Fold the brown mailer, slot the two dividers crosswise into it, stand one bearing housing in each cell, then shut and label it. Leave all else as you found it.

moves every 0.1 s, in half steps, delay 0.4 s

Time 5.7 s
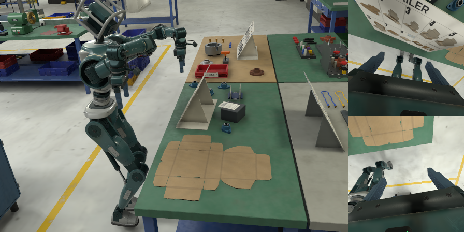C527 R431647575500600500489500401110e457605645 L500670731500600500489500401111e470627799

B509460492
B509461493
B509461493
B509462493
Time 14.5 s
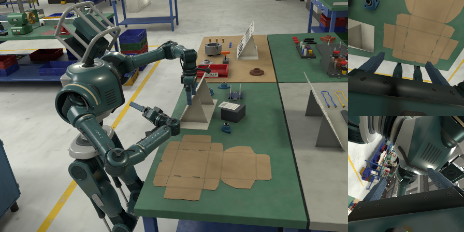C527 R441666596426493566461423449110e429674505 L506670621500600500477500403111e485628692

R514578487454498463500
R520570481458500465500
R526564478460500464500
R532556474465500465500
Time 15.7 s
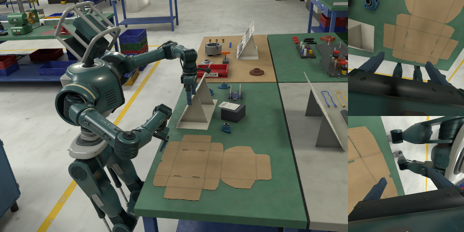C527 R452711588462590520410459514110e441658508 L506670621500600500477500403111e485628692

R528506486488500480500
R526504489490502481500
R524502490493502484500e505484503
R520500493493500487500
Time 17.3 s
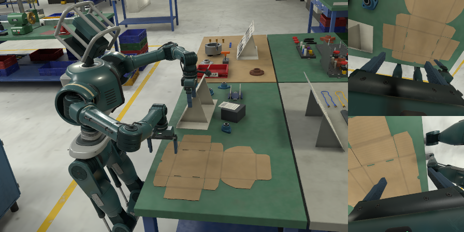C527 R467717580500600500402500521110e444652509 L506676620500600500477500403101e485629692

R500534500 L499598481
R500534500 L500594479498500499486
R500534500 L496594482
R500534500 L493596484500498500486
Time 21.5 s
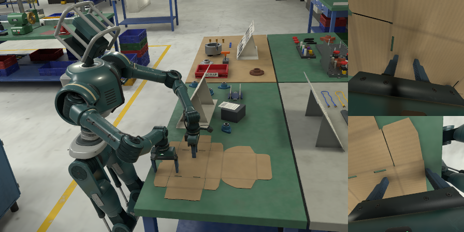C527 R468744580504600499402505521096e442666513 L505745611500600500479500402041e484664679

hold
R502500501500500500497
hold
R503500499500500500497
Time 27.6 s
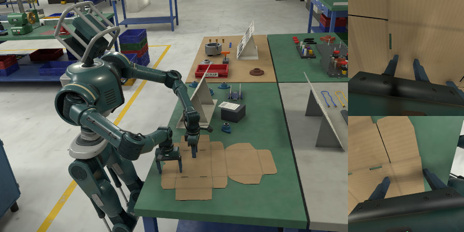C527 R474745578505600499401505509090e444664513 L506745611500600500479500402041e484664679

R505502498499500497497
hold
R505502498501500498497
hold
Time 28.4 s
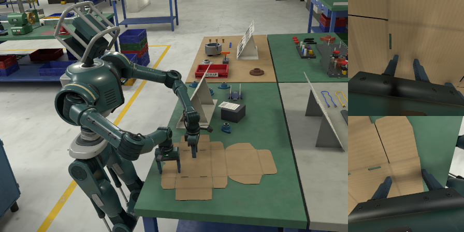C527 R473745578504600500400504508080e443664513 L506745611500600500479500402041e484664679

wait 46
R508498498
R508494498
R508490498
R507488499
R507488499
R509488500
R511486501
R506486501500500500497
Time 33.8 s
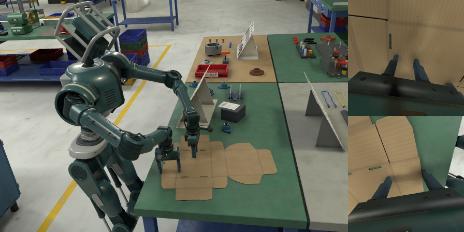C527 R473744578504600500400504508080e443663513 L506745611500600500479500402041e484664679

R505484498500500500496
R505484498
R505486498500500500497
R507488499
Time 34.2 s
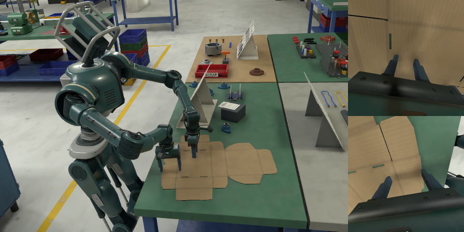C527 R474741578505600500401505509079e444662513 L506745611500600500479500402041e484664679

R509486500500500500497
R509486500
R510488499499500502497
R510488499
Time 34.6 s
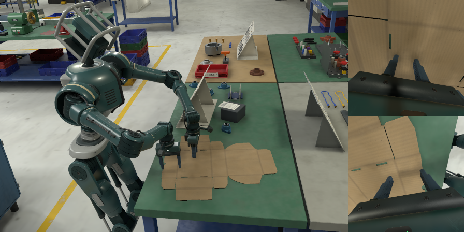C527 R475738578505600500401505509072e444660512 L506745611500600500479500402041e484664679

R513490498500500500497
R513490498
R513492498500500500497
R507496499
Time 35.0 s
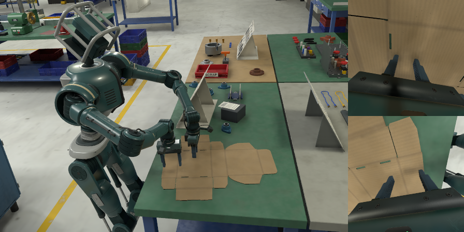C527 R477735578505600500400505509066e445659512 L506745611500600500479500402041e484664679

R504498500500500500497
R502500501
hold
hold
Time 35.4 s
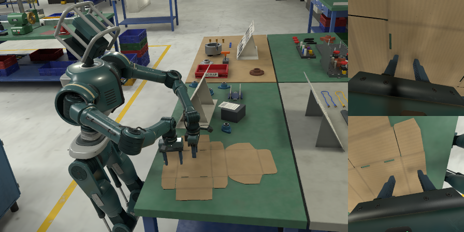C527 R479732577505600500401505509060e445657512 L506745611500600500479500402041e484664679

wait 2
R503502499500500500503
hold
R503502499500500500497
hold
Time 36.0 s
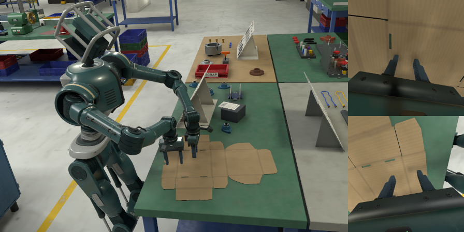C527 R479732578505600500401505509057e445657512 L506745611500600500479500402041e484664679

hold
hold
hold
R503512504500500500526
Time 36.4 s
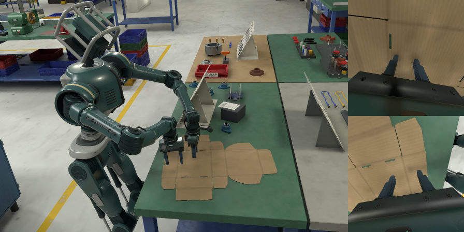C527 R480732577505600500401505509057e445657512 L506745611500600500479500402041e484664679

R502520505499500497540
R502524505500500496540
R501524503500500496540
R495524502
R488522500
R484522500
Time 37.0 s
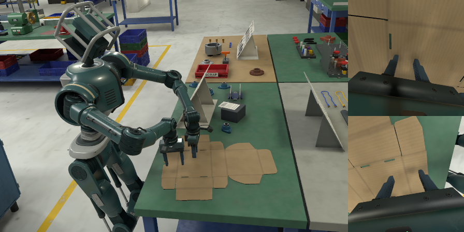C527 R480734578506600499401506509070e446658513 L506745611500600500479500402041e484664679

R484522500
R491520500
R500516500
R502516501
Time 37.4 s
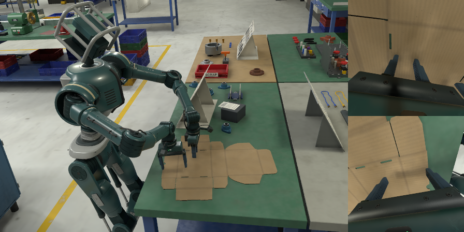C527 R478739579508600499401508509106e445661514 L506745611500600500479500402041e484664679

R502514501
R504508500
R509508500
R513506498
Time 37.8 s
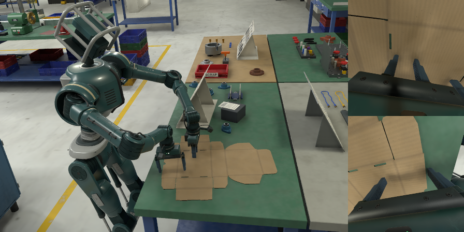C527 R476743579508600499401509509110e444663514 L506745611500600500479500402041e484664679

R515504497
R518504496
R517504498
hold
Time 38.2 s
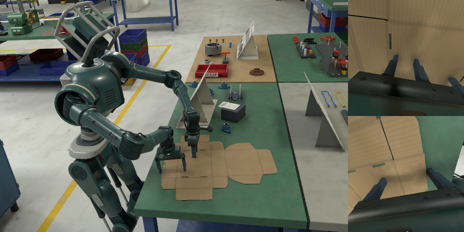C527 R476744579507600499401507508110e444664514 L506745611501600500479500402041e484664679

hold
R517502498
R516500500
R516498500
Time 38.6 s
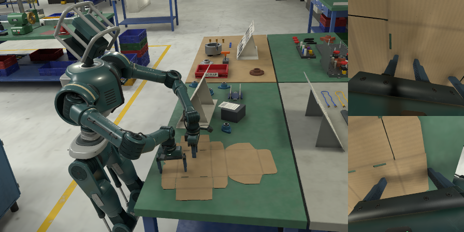C527 R477745579506600500400506508110e445664515 L506745611501600500479500402041e484664679

R516496500 L496518503
R515496501
R512494502
R510492503
R511490501
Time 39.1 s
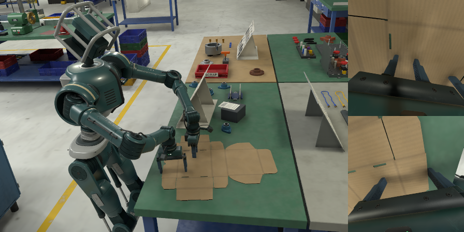C527 R477744578506600499401506508110e445664515 L506745611501600500479500402041e484664679

R511490501
R511490501
R511490501
R512490502
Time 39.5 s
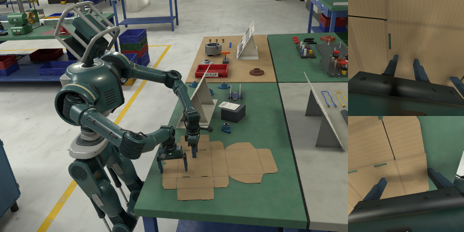C527 R478744578507600499401507508110e445663515 L506745611501600500479500402041e484664679

R512488502
R512488502
hold
hold
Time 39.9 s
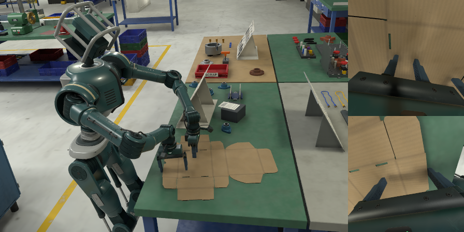C527 R478742578507600499401507508110e445663514 L506745611501600500480500402041e484664679

R503500499
hold
hold
hold
R516496488499500502490 L502506505499496502497
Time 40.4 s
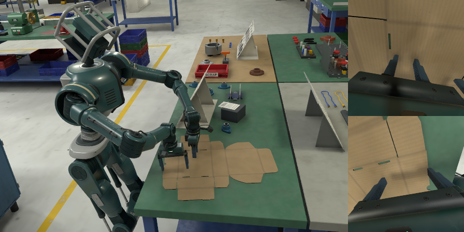C527 R479740579508600499401508508110e445662514 L506745611501600500480500402041e484664679

R530492475501500503480 L508494511499492502504
R533492473502502505500 L514484512500490500500
R532494472500502504480 L517476511500490500495
R541498463501500503500 L522482521
R551502453501500503479 L529492534500498500494
R556502448501502503500 L533496543
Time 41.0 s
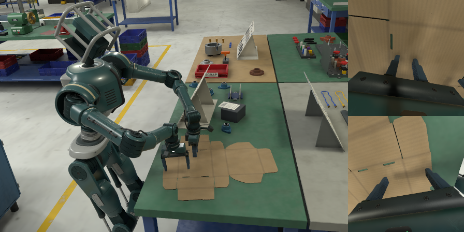C527 R483739576507600500401507509095e445661513 L507745613500600500482500402035e484664680

R555502450499502502479 L534496546500500500494
R555502450499502502500 L533498543
R557502451499502502479 L533500543500500500494
R557504449 L530502544
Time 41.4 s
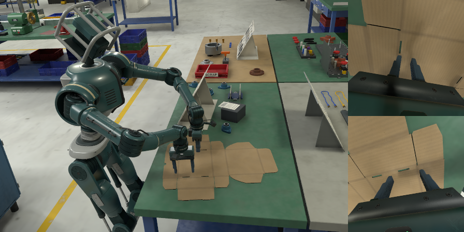C527 R492739568504600500401504510066e445659513 L511741617500600500487500401024e484661684

R554504448502500501479 L530502544501500498496
R556504448501502503500 L531502542
R559506446499502502479 L534500542500500500495
R560506449 L532500541
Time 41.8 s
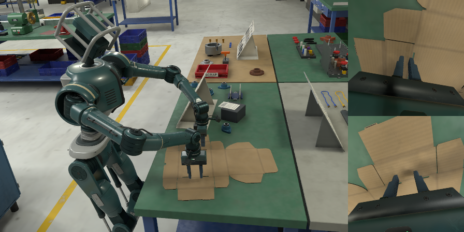C527 R504739556502600500401502511036e446659515 L519740627500600500487500401012e483660689

R555504450500502500500 L531500540
R541508463 L526506532
R523516479 L520514525
R509520491 L510516515
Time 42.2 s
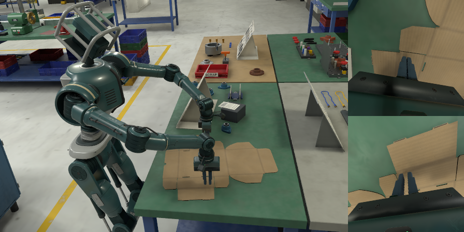C527 R517740545500600500401500512006e450660521 L526740637500600500487500401000e482659693

R502516496 L503514504
R500514500 L498516499
R500514500 L498516499
L500510500
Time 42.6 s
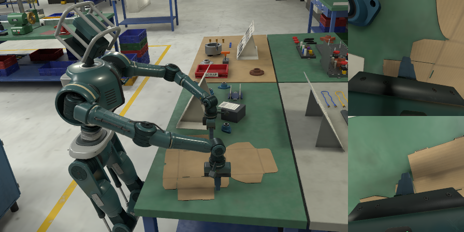C527 R526742537500600501401500513000e455663534 L532742644500600500487500401000e482660694

hold
hold
R493504501 L493500496
R484504500 L487498491
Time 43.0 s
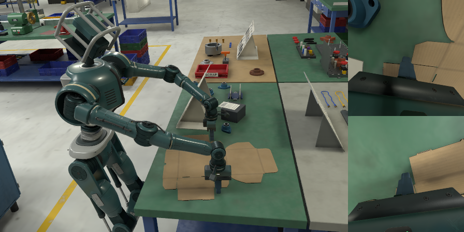C527 R526745536500600500401500513000e456664537 L532745645500600500487500401000e482661693

R480504491 L488498484
R477504480 L490498481
R474504472 L487500477
R470504467499502502500 L483502472e505494487
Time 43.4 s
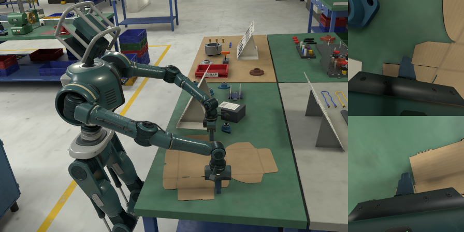C527 R526745537500600500401500513000e455664536 L531746644500600500487500401000e482662693

R468504462 L480500466500502500500e507496483
R468502459 L481500464
R465502456499502502500 L479500463500502500500
R463502455 L477500460
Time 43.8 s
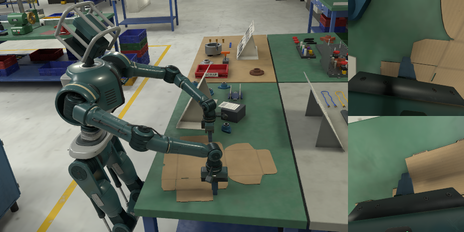C527 R521745534501600500401501513000e452664526 L529745641500600500487500401000e482662693

R461502458500502500500 L474500456500502500500
R461502458500502500500 L471502457
R460504457 L472500455500502500500
R460508457499502502500 L475500454
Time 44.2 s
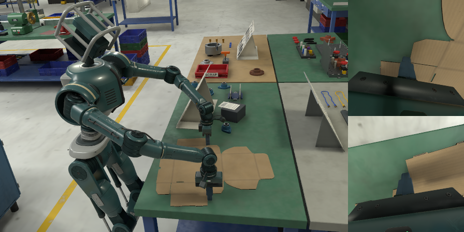C527 R515745526500600500401500514000e446662516 L524745633500600500486500401000e483661689

R458506456 L476500453500502500500
R455506450499502502500 L473500453
R454504447 L472498455500502500500
R455504450499502502500 L474500456
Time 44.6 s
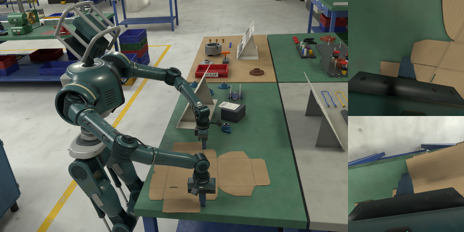C527 R506745517501600500401501515000e438661506 L518745623500600500484500401000e484662684

R461504455 L476502457499502502500
R468500459500502500500 L477504460
R468498467 L477502462500502500500
R467498468500502500500 L479502463
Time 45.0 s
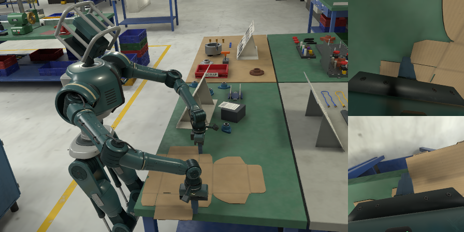C527 R497745507501600500401501517000e429659498 L513745613501600500483500401000e484663678

R469500469 L479502463500502500500
R472502471 L482502467
R477502476 L483500472
R483500481500502500500 L485500478
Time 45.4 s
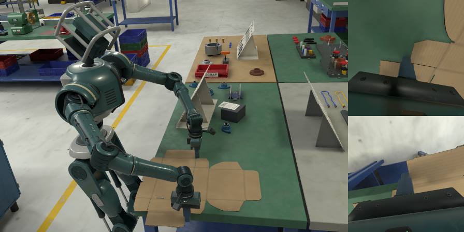C527 R489746498500600500402500518000e422658493 L508745604500600500482500402000e484664671

R491500491 L493500487
R497500496 L497500496
hold
hold
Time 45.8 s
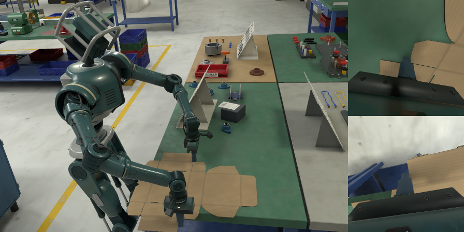C527 R483746492500600500402500519000e416657489 L503746597500600500481500402000e484665666

L502500501
hold
hold
R500498500
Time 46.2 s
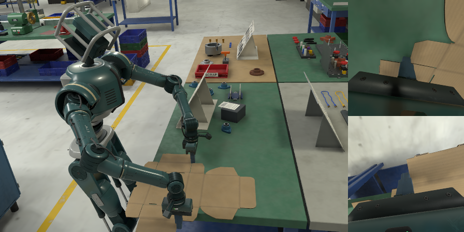C527 R482746491500600500402500520000e415657489 L502746596500600500481500402000e484665664

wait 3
R506486501 L503486504
R509470505500498500514e504482497 L503474506500500500514
R495466518500498500510 L489474494500500500509
R475472529502500501520 L474482477500500500516
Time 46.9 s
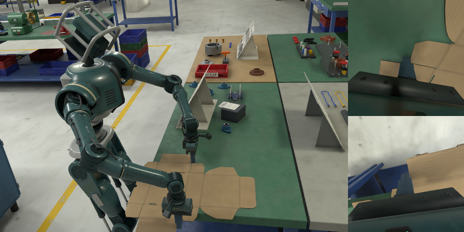C527 R482746491500600500402500520000e415657489 L502746596500600500481500402000e484665664

R467476532 L469484465
R466476534500500500523 L467484464500500500515
R460484540498500495500 L466490463
R453494545499500490536 L465498460500500500510
